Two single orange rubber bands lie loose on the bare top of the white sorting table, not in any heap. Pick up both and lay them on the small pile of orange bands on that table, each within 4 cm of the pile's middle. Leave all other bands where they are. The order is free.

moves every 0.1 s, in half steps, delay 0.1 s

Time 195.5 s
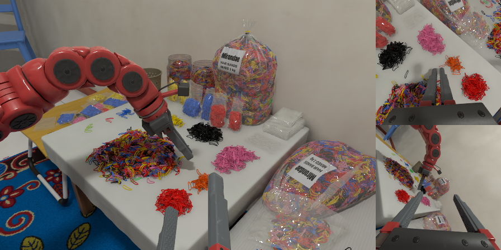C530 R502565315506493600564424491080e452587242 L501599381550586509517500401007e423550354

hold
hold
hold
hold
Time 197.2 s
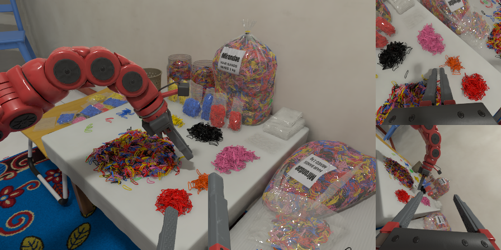C530 R502565315506493600564424491080e452587242 L501599381550586509517500401007e423550354

hold
hold
hold
hold
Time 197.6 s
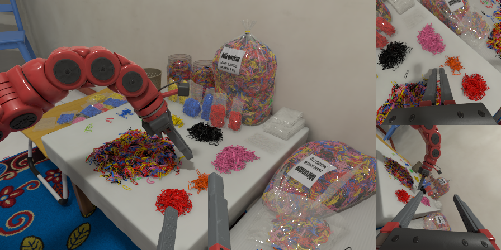C530 R502565315506493600564424491080e452587242 L501599381550586509517500401007e423550354

hold
hold
hold
hold
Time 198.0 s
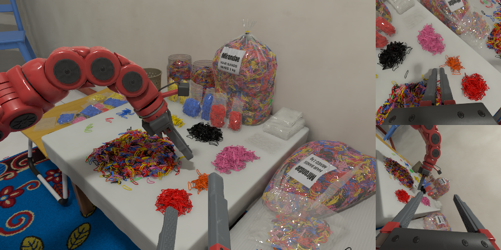C530 R502565315506493600564424491080e452587242 L501599381550586509517500401007e423550354

hold
hold
hold
hold
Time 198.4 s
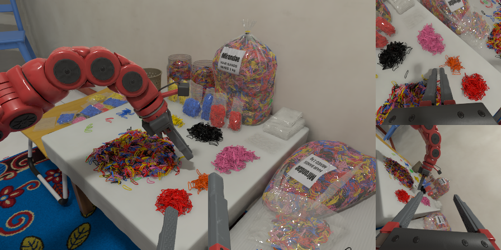C530 R502565315506493600564424491080e452587242 L501599381550586509517500401007e423550354

hold
hold
hold
hold
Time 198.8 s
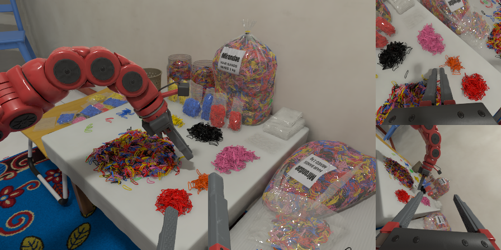C530 R502565315506493600564424491080e452587242 L501599381550586509517500401007e423550354

hold
hold
hold
hold
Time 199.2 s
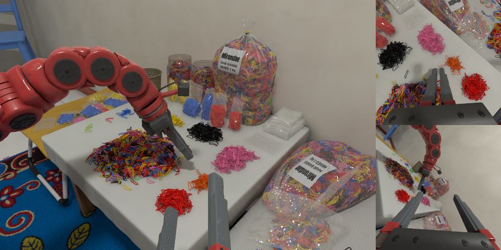C530 R502565315506493600564424491080e452587242 L501599381550586509517500401007e423550354

hold
hold
hold
hold
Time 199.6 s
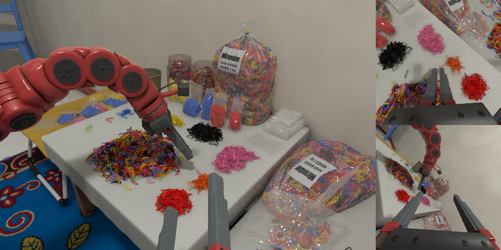C530 R502565315506493600564424491080e452587242 L501599381550586509517500401007e423550354

hold
hold
hold
hold
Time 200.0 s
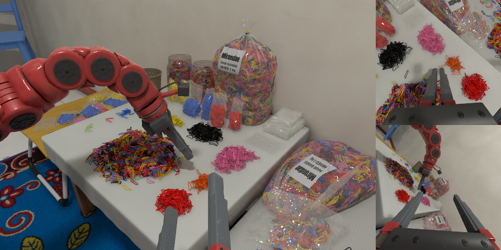C530 R502565315506493600564424491080e452587242 L501599381550586509517500401007e423550354

hold
hold
hold
hold
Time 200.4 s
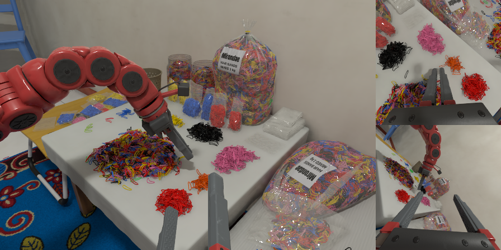C530 R502565315506493600564424491080e452587242 L501599381550586509517500401007e423550354

hold
hold
hold
hold
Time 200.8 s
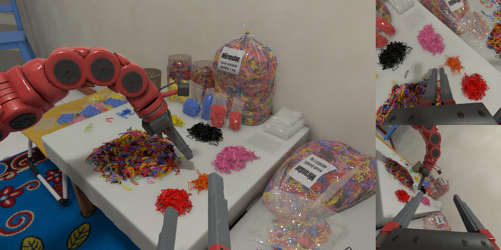C530 R502565315506493600564424491080e452587242 L501599381550586509517500401007e423550354

hold
hold
hold
hold
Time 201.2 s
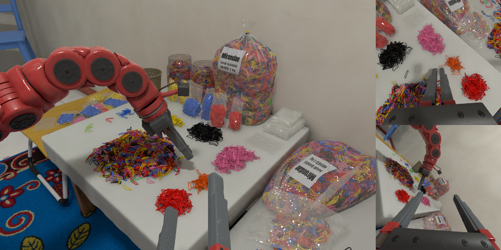C530 R502565315506493600564424491080e452587242 L501599381550586509517500401007e423550354

hold
hold
hold
hold
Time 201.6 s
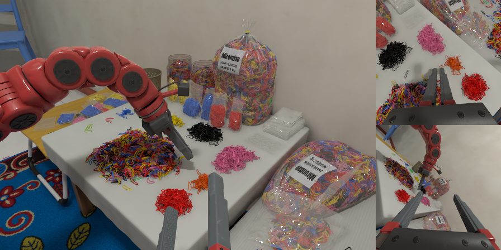C530 R502565315506493600564424491080e452587242 L501599381550586509517500401007e423550354

hold
hold
hold
hold
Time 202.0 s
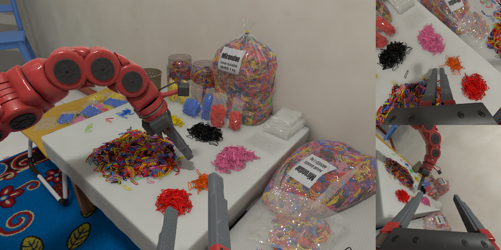C530 R502565315506493600564424491080e452587242 L501599381550586509517500401007e423550354

hold
hold
hold
hold
hold
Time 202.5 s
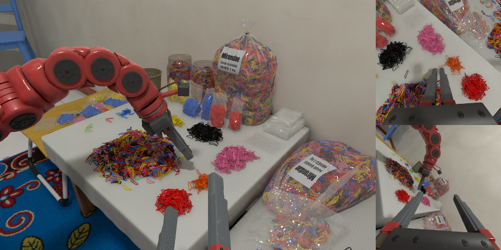C530 R502565315506493600564424491080e452587242 L501599381550586509517500401007e423550354

hold
hold
hold
hold
hold
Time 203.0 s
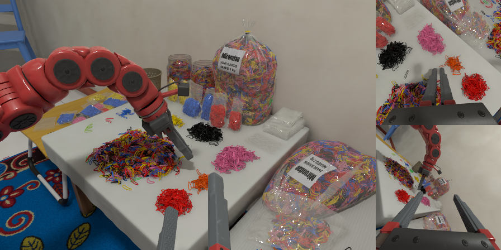C530 R502565315506493600564424491080e452587242 L501599381550586509517500401007e423550354

hold
hold
hold
hold
hold
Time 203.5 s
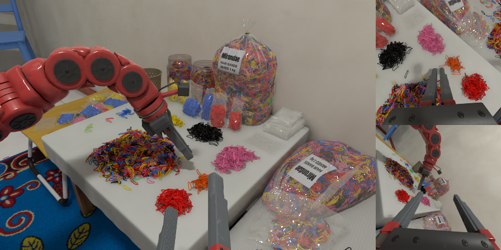C530 R502565315506493600564424491080e452587242 L501599381550586509517500401007e423550354

hold
hold
hold
hold
hold
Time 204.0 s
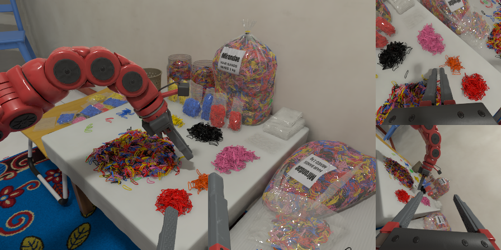C530 R502565315506493600564424491080e452587242 L501599381550586509517500401007e423550354

hold
hold
hold
hold
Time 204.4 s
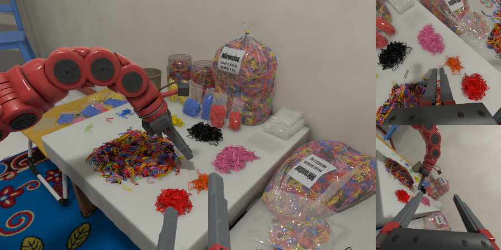C530 R502565315506493600564424491080e452587242 L501599381550586509517500401007e423550354

hold
hold
hold
hold
hold
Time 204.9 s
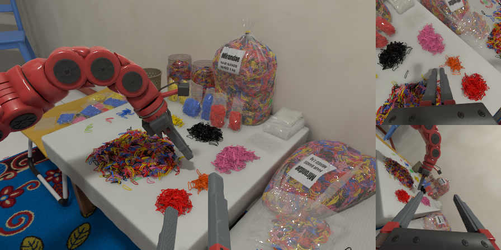C530 R502565315506493600564424491080e452587242 L501599381550586509517500401007e423550354

hold
hold
hold
hold
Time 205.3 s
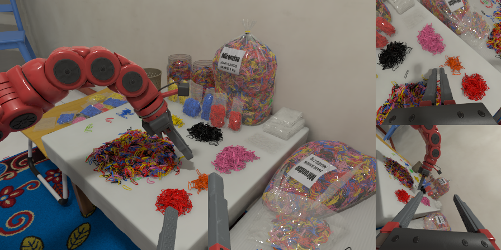C530 R502565315506493600564424491080e452587242 L501599381550586509517500401007e423550354

hold
hold
hold
hold
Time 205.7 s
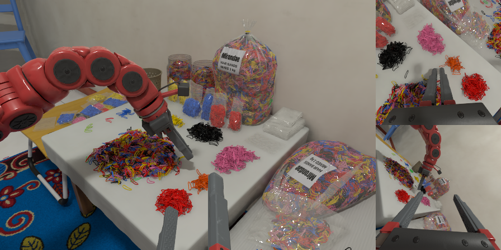C530 R502565315506493600564424491080e452587242 L501599381550586509517500401007e423550354

hold
hold
hold
hold
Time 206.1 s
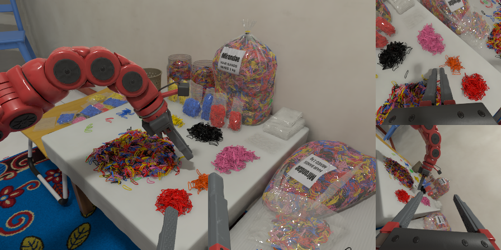C530 R502565315506493600564424491080e452587242 L501599381550586509517500401007e423550354

hold
hold
hold
hold
hold
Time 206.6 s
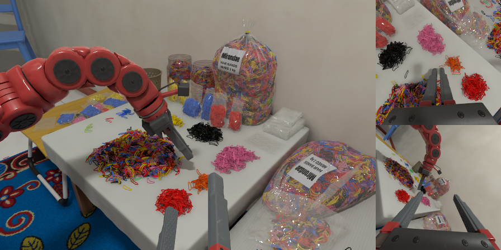C530 R502565315506493600564424491080e452587242 L501599381550586509517500401007e423550354

hold
hold
hold
hold
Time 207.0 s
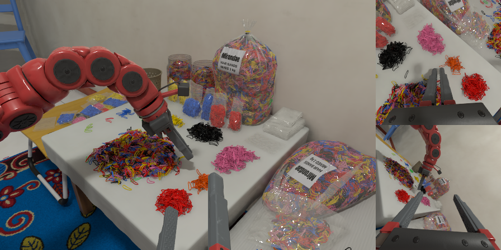C530 R502565315506493600564424491080e452587242 L501599381550586509517500401007e423550354

hold
hold
hold
hold
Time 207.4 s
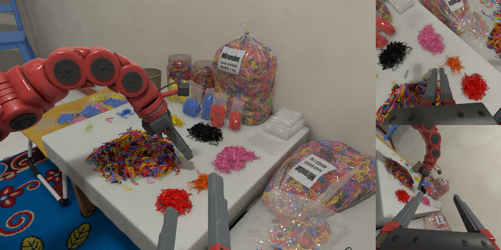C530 R502565315506493600564424491080e452587242 L501599381550586509517500401007e423550354

hold
hold
hold
hold
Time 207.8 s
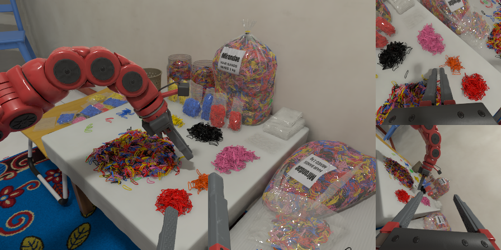C530 R502565315506493600564424491080e452587242 L501599381550586509517500401007e423550354

hold
hold
hold
hold
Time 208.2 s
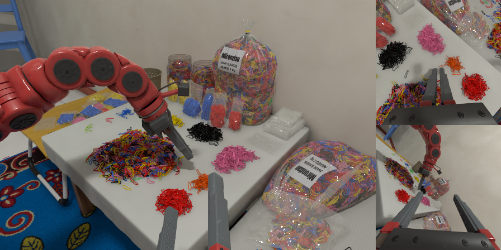C530 R502565315506493600564424491080e452587242 L501599381550586509517500401007e423550354

hold
hold
hold
hold
hold
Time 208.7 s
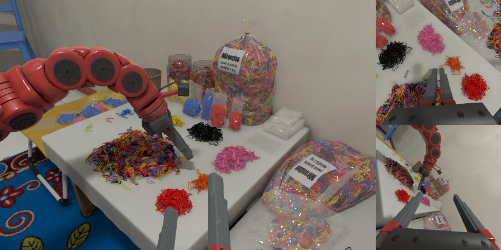C530 R502565315506493600564424491080e452587242 L501599381550586509517500401007e423550354

hold
hold
hold
hold
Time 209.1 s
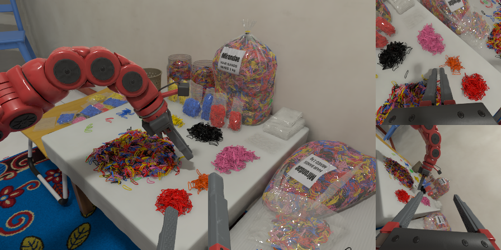C530 R502565315506493600564424491080e452587242 L501599381550586509517500401007e423550354

hold
hold
hold
hold
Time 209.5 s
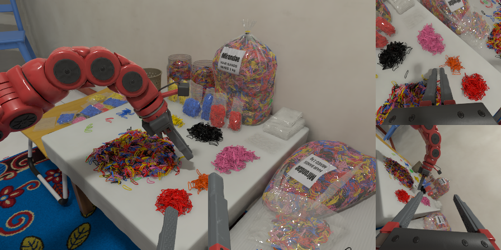C530 R502565315506493600564424491080e452587242 L501599381550586509517500401007e423550354

hold
hold
hold
hold
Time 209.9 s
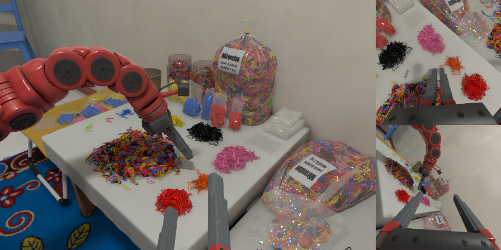C530 R502565315506493600564424491080e452587242 L501599381550586509517500401007e423550354

hold
hold
hold
hold
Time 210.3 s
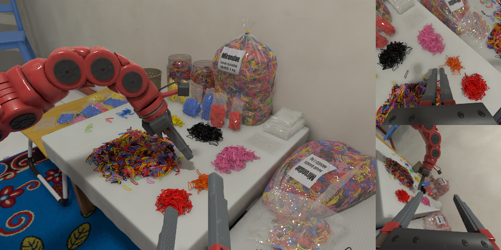C530 R502565315506493600564424491080e452587242 L501599381550586509517500401007e423550354

hold
hold
hold
hold
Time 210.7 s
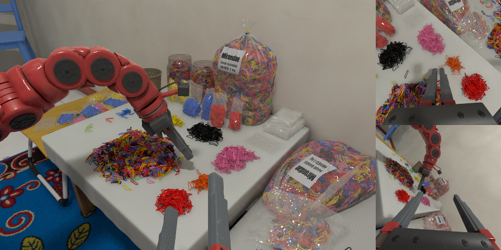C530 R502565315506493600564424491080e452587242 L501599381550586509517500401007e423550354

hold
hold
hold
hold
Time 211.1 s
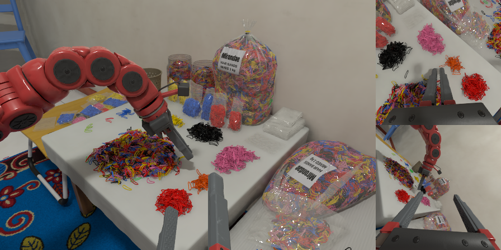C530 R502565315506493600564424491080e452587242 L501599381550586509517500401007e423550354

hold
hold
hold
hold
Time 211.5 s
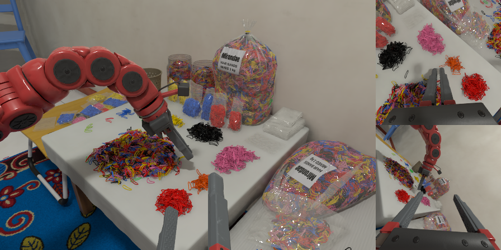C530 R502565315506493600564424491080e452587242 L501599381550586509517500401007e423550354

hold
hold
hold
hold
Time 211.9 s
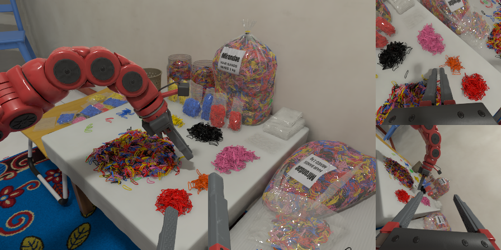C530 R502565315506493600564424491080e452587242 L501599381550586509517500401007e423550354

hold
hold
hold
hold
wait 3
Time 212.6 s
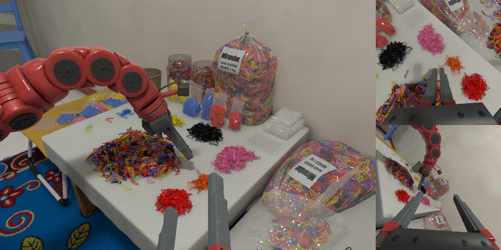C530 R502565315506493600564424491080e452587242 L501599381550586509517500401007e423550354

hold
hold
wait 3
R501510515489504506460 L484496510500498500500
R500520530477506514460 L469490521500496500512
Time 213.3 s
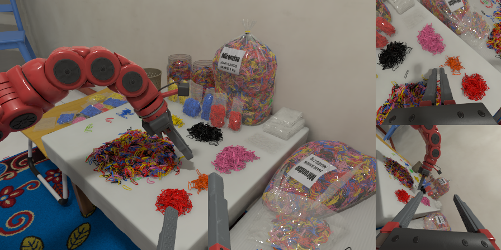C530 R502565315506493600564424491080e452587242 L501599381550586509517500401007e423550354

R501530546467508520460 L445484538500492500500
R501534552462510524460e509480497 L429478550500490500524e443496537
R502534554462512524460e523472498 L410474565500486500500e428492544
R500534555460512525500 L398468573499484498513e416488546
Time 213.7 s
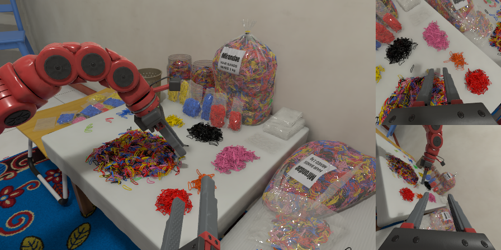C530 R503569321509508599570429500041e453584242 L495597385549586511520501402029e417550357

R501534552460512525500 L392464578499482498500e410480546
R501534552460512525500 L384466580498482501512e408478547
R501536551460512525500 L384468580498482501500
R501534551460514525500 L384468580498482501506
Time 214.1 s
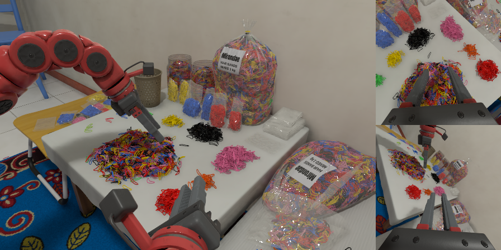C530 R503574329512531594580440510015e458579243 L479591396549586515529501404054e404548364

R501534551460512525500 L384466580498482501500
R501532551460514525500 L386466580498482501500
R501532551460512525500e570454575 L394468573500484500500
R498532549458512525500e576448573 L406472564500486500500
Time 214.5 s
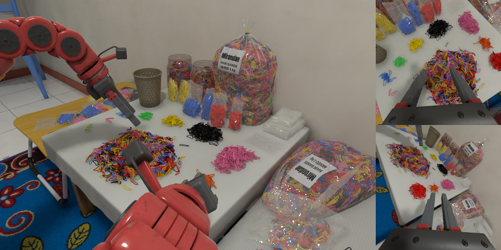C530 R503579337512551585587454516015e466575252 L462586409547586519538500407060e390544370

R498530549458512525500e582442573 L423478552500488500500
R497530547458512525500e578438579 L440482540
R499530547458512525500e574434586 L462488526
R498532543458512525500e566434592 L479494514500498500500
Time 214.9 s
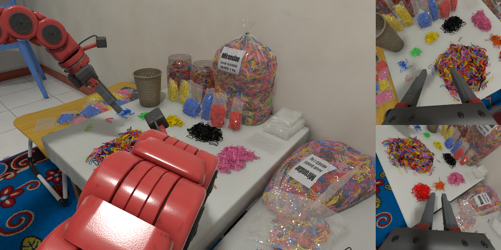C530 R503584345508570571594470518015e477567263 L449582418546586522544500410060e381541373

R497524541460512525500e559430592
R497522533460512525500e550432590
R495520527460512525500e542432589
R495520529463512521500e530436587
